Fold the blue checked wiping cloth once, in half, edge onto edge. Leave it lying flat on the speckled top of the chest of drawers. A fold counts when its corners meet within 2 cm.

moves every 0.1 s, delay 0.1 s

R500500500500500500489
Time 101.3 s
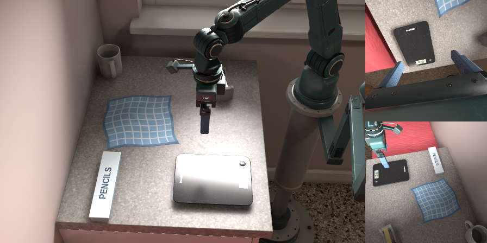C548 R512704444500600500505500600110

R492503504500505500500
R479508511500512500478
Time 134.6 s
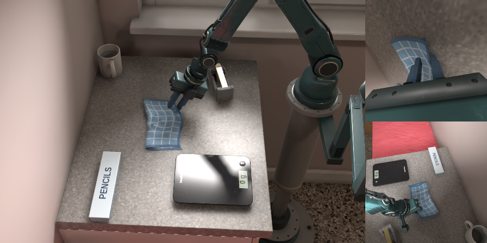C548 R491756500455589494588545511022

R514502501501500487500
R515501502502501485500
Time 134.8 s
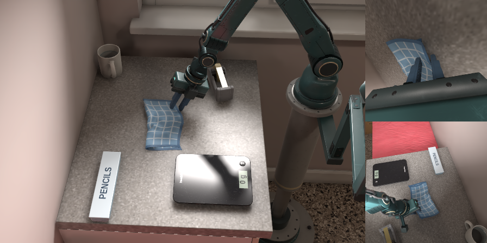C548 R493757500460592495591540512022

R511494501502500485500
R508487501502500486500
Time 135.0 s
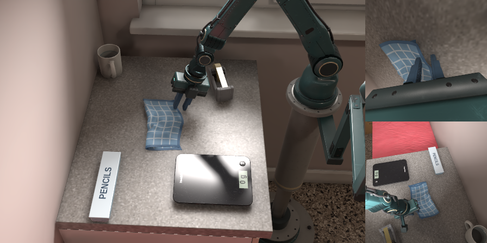C548 R496757501470595496595530512022

R504479501501500488500
R502473499501500490522
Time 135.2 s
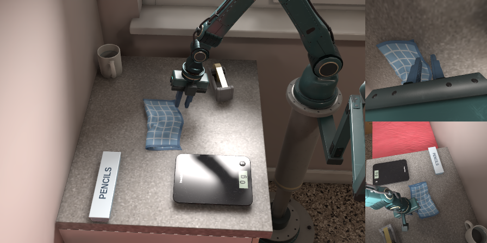C548 R497752501480598497597520512022

R497468493501500492500
R491467485501500492540
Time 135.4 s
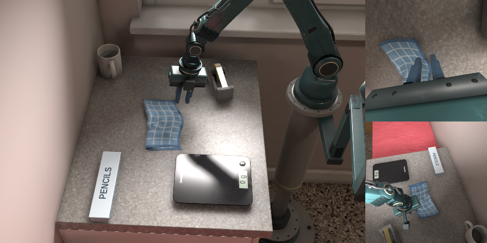C548 R497746500486599498598514512022

R482464474501500493540
R476463465501500493540
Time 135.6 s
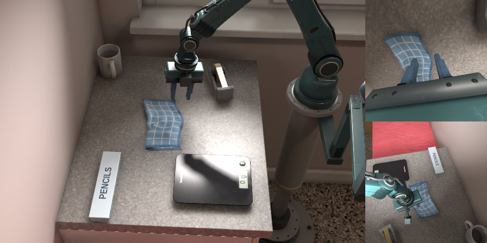C548 R495741497490599499599510512049

R471462457501500494528
R471465456501500495540
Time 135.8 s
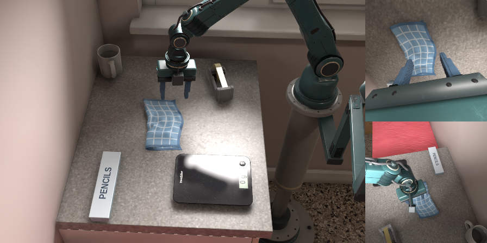C548 R490734490494600499599506513062

R473468460500500496540
R478474467500500497523
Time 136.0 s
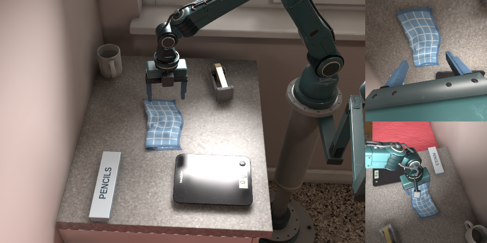C548 R484727481497600500599503512098

R487484481500500498500
R495494492
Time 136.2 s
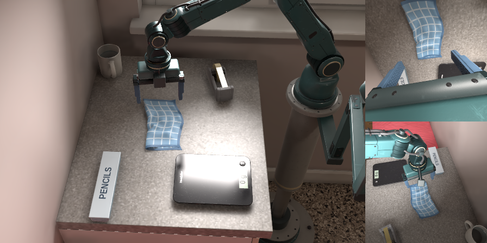C548 R480722475499600500599501512110

hold
hold
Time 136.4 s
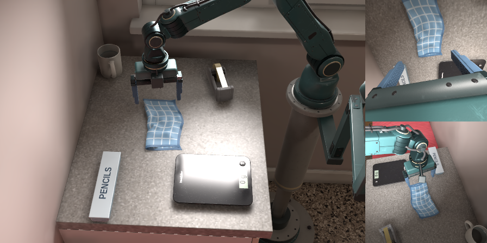C548 R480721474500600500599500512110

hold
hold
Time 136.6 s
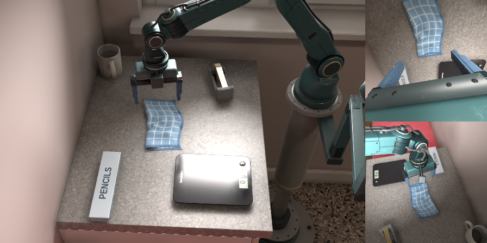C548 R480721474500600500599500512110

hold
hold
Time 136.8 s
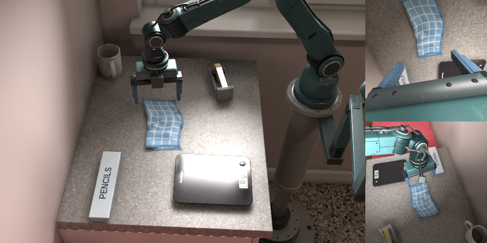C548 R480721474500600500599500512110

hold
hold
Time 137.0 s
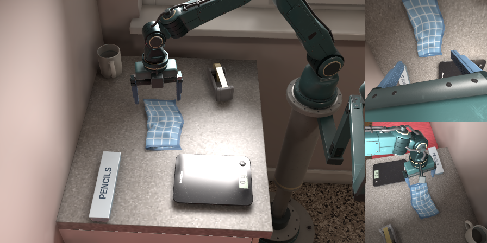C548 R480721474500600500599500512110

hold
hold
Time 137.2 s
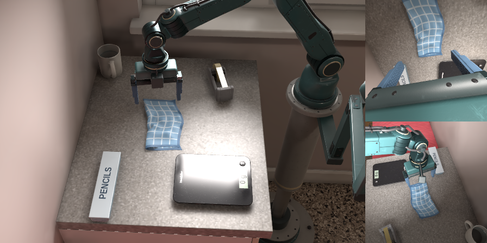C548 R480721474500600500599500512110

done
